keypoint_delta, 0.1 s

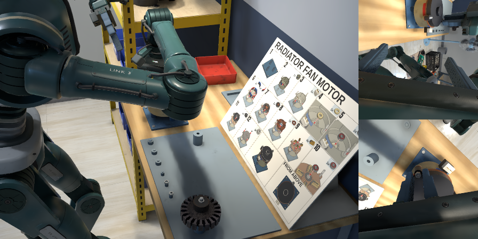R -49 585 967, 0 100 0, -92 0 40, 17. L -202 532 1204, 40 59 -70, -5 -75 -66, 110. Base. Camera 711, 0 57 82, 100 -1 0

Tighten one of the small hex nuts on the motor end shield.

R501500500501500510495500490 B500500500
